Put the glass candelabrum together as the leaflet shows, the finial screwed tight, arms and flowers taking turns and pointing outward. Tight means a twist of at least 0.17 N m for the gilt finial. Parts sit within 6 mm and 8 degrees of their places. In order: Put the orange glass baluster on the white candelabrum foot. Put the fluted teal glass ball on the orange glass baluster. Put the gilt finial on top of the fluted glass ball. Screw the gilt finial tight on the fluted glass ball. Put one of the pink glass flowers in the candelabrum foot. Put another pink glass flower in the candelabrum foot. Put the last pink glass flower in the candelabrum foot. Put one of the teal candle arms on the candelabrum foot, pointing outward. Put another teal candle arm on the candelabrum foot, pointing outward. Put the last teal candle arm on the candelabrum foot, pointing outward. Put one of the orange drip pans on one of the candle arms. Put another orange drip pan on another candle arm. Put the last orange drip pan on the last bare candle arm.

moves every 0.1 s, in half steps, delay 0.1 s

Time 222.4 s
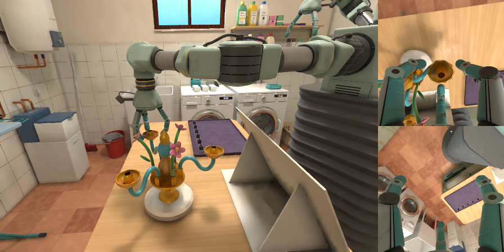C522 R647482509500600500412500452142t500418647i571541647m429541647e710451524 L467562394499600504454496589068t500542647i536479646m464479646e529506356

L505446528500514500500t500505500i505497500m495497500
L504458554497526500500i504498500m497498500
L505472580496538499500t500510500i509495500m492495500
L504480598494544500500t500504500i503498500m497498500
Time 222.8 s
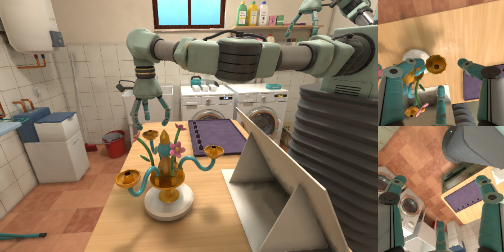C522 R647482509500600500412500452142t500418647i571541647m429541647e710451524 L467554398499600504460496592077t500547647i540477646m460477646e528504359

L504484600496544499500t500509500i508495500m492495500
L504488595497540500500
L503488576497532500500m495497500
L505490559498524499500
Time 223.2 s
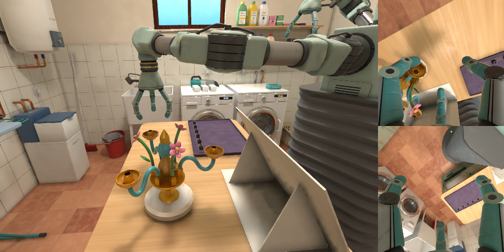C522 R647482510500600500412500452142t500418647i571541647m429541647e710451524 L467552414500600501484499599096t500556647i548472646m452472646e524499371

L505490541500516500500
L505492531
L504494519500504500500
L504494514500502500500
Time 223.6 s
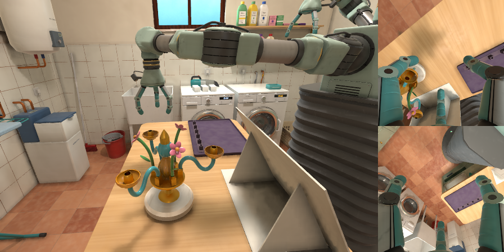C522 R647482509500600500412500452142t500418647i571541647m429541647e710451524 L467551423500600500496500600099t500558647i550471646m450471646e522497378

hold
L503494503
hold
hold
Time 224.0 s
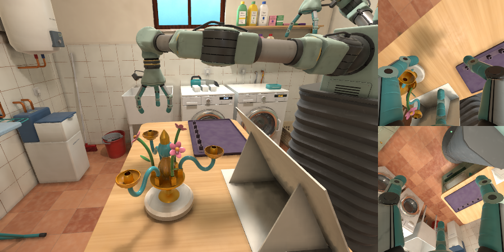C522 R647482509500600500412500452142t500418647i571541647m429541647e710451524 L467550425500600500496500600099t500558647i550471646m450471646e522497379

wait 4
L509484502
L516472509502502501500
L535468524503506503500
L556474539503510503500
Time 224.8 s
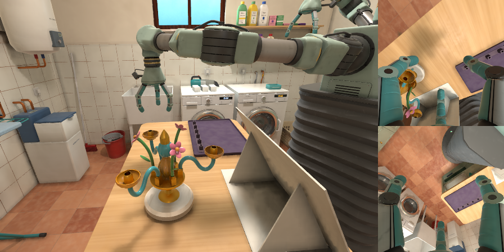C522 R647482509500600500412500452142t500418647i571541647m429541647e710451524 L468549425500600500497500600099t500558647i550471646m450471646e522496379

L579482559503516503500
L597488571503520503500
L605490581503522503500e500490506
L609492582502520501500e497488519
